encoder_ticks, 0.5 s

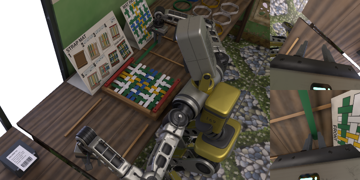R joints 88 56 -78 81 -93 101 -67, 497 -361 51, 0 0 -100, 100 2 0, 18. L joints 109 105 -84 104 92 -115 -62, 257 537 106, 0 0 -100, 88 48 0, 50. Torso joints 237. Base. Camera -202 878 1206, 38 -53 -76, -82 -58 0
3048,2689,1166,2972,989,3193,1290,18,3284,3240,1093,3231,3090,744,1346,50,237,0,0,2048

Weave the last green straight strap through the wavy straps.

3049,2682,1168,2989,992,3197,1314,14,3284,3240,1094,3232,3090,744,1346,50,237,0,0,2048
